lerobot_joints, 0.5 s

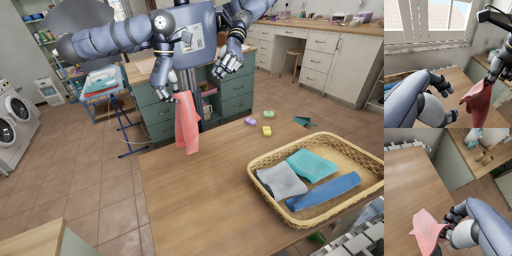R joints 100 49 -89 117 88 -105 131, 453 -199 308, -16 33 -93, 40 -84 -37, 0, tips 16 44 122, 23 57 125, 5 55 124, -10 43 56, -22 42 51. L joints 125 36 -124 133 36 -31 143, 431 -31 342, -9 -68 -72, -99 15 -2, 30, tips 15 -25 124, 24 -69 125, 7 -69 125, -10 -40 66, -21 -39 59. Torso joints 817. Base. Camera 1017 -300 584, -78 19 -59, 34 93 -15
{"right_j1.pos": 100.5, "right_j2.pos": 49.4, "right_j3.pos": -89.3, "right_j4.pos": 117.3, "right_j5.pos": 88.5, "right_j6.pos": -105.0, "right_j7.pos": 130.9, "right_grip.pos": 0, "right_thumb_x.pos": 16.5, "right_thumb_y.pos": 44.1, "right_thumb_z.pos": 121.8, "right_index_x.pos": 23.4, "right_index_y.pos": 57.1, "right_index_z.pos": 125.0, "right_middle_x.pos": 4.8, "right_middle_y.pos": 54.6, "right_middle_z.pos": 123.9, "right_ring_x.pos": -10.0, "right_ring_y.pos": 42.7, "right_ring_z.pos": 55.7, "right_little_x.pos": -21.9, "right_little_y.pos": 41.7, "right_little_z.pos": 51.0, "left_j1.pos": 125.0, "left_j2.pos": 35.5, "left_j3.pos": -124.4, "left_j4.pos": 132.9, "left_j5.pos": 36.2, "left_j6.pos": -30.8, "left_j7.pos": 142.6, "left_grip.pos": 31, "left_thumb_x.pos": 14.8, "left_thumb_y.pos": -24.5, "left_thumb_z.pos": 123.9, "left_index_x.pos": 23.9, "left_index_y.pos": -69.3, "left_index_z.pos": 125.1, "left_middle_x.pos": 6.6, "left_middle_y.pos": -69.4, "left_middle_z.pos": 125.1, "left_ring_x.pos": -10.0, "left_ring_y.pos": -40.3, "left_ring_z.pos": 66.0, "left_little_x.pos": -21.3, "left_little_y.pos": -39.0, "left_little_z.pos": 59.4, "t1.pos": 817.4, "forward.pos": 0.0, "left.pos": 0.0, "turn_left.pos": 0.0}

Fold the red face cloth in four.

{"right_j1.pos": 100.5, "right_j2.pos": 49.3, "right_j3.pos": -89.3, "right_j4.pos": 117.2, "right_j5.pos": 88.5, "right_j6.pos": -105.1, "right_j7.pos": 131.0, "right_grip.pos": 0, "right_thumb_x.pos": 17.9, "right_thumb_y.pos": 61.7, "right_thumb_z.pos": 113.6, "right_index_x.pos": 21.1, "right_index_y.pos": 45.0, "right_index_z.pos": 120.2, "right_middle_x.pos": 5.0, "right_middle_y.pos": 45.8, "right_middle_z.pos": 119.7, "right_ring_x.pos": -10.5, "right_ring_y.pos": 42.1, "right_ring_z.pos": 55.6, "right_little_x.pos": -21.4, "right_little_y.pos": 41.8, "right_little_z.pos": 51.2, "left_j1.pos": 122.5, "left_j2.pos": 15.6, "left_j3.pos": -114.7, "left_j4.pos": 133.6, "left_j5.pos": 39.3, "left_j6.pos": -65.4, "left_j7.pos": 150.6, "left_grip.pos": 31, "left_thumb_x.pos": 14.9, "left_thumb_y.pos": -24.8, "left_thumb_z.pos": 123.9, "left_index_x.pos": 23.9, "left_index_y.pos": -68.9, "left_index_z.pos": 125.1, "left_middle_x.pos": 6.6, "left_middle_y.pos": -68.8, "left_middle_z.pos": 125.0, "left_ring_x.pos": -10.0, "left_ring_y.pos": -40.1, "left_ring_z.pos": 66.1, "left_little_x.pos": -21.1, "left_little_y.pos": -39.0, "left_little_z.pos": 59.5, "t1.pos": 817.1, "forward.pos": 0.0, "left.pos": 0.0, "turn_left.pos": 0.0}
